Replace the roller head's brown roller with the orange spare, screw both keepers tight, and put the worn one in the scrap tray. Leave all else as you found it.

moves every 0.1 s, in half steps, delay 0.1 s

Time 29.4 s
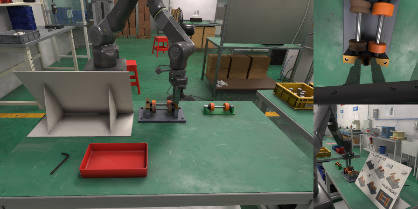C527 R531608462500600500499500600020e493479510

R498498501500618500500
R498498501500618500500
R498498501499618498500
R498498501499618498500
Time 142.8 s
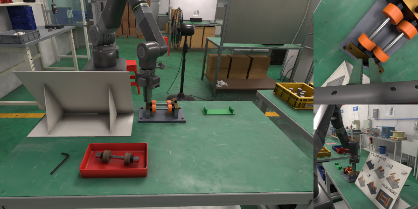C527 R498607461499600500562500422012e478470506

R502500503500604497500
R502500503500604497500
R502500503499604498500
R503500500499604498500
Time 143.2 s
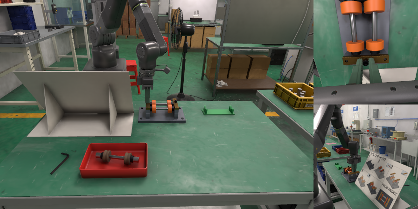C527 R498607461500600500488500401012e478470506

R503500500502596499514
R503500500500560497508
R503500500499522498500
hold
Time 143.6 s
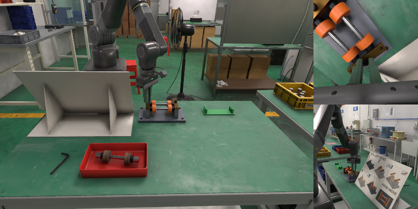C527 R498607461500600500444500417020e478470506

hold
hold
R498496501499492498500
R498496501500456500500
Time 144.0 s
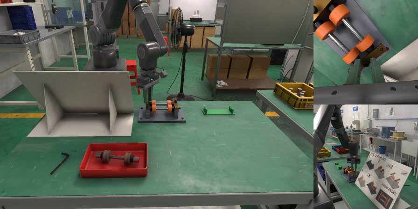C527 R498607461500600500446500416020e478470506

R497498502500418500500
R497500502500402500500
R498498501500400500500
R498498501500398500500
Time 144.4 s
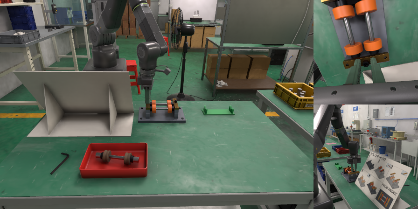C527 R498607461500600500511500401020e478470506

R498498501499398498500
R498498501499398498500
R497498502500398500500
R497498502500400500500
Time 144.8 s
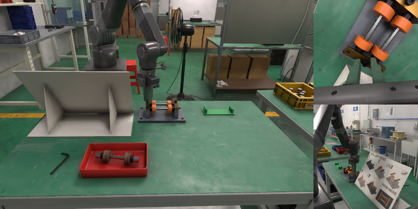C527 R498607461500600500572500430020e478470506

R498498501500400500500
R498498501498398501500
R498498501498398501500
R497498502500398500500
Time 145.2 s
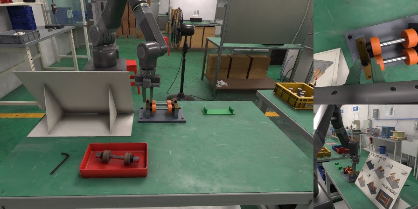C527 R498607461500600500600500509020e478470506

R497498502500398500500
R498498501500400500500
R498498501500400500500
R498500501500398500500
